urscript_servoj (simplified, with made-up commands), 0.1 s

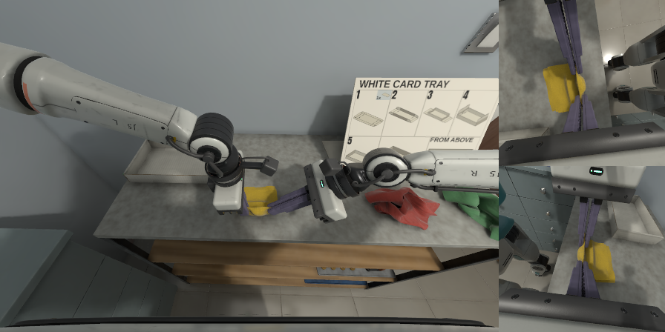R joints 100 58 -121 125 -72 29 -41, 366 -65 933, 5 69 -72, 100 -3 4, 3. L joints 109 21 -115 116 -84 57 0, 367 14 929, 5 -16 -99, -100 2 -5, 5. Torso joints 387. Base. Head 0 49. Camera 148 0 1353, 66 0 -75, 0 -100 0
right: servoj([1.7435, 1.0054, -2.1138, 2.1809, -1.2485, 0.4978, -0.7184])
right: rq_move(250)
left: servoj([1.9042, 0.3579, -2.0054, 2.0256, -1.4673, 0.9977, -0.0071])
left: rq_move(245)
set_torso([0.387])
set_base([0.000, 0.000, 0.0000])
set_head([-0.0001, 0.8478])

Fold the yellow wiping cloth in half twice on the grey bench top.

right: servoj([1.7709, 1.0120, -2.0751, 2.1736, -1.2071, 0.5440, -0.7304])
right: rq_move(247)
left: servoj([1.9331, 0.3736, -1.9742, 2.0075, -1.4221, 1.0327, -0.0461])
left: rq_move(244)
set_head([0.0029, 0.8466])
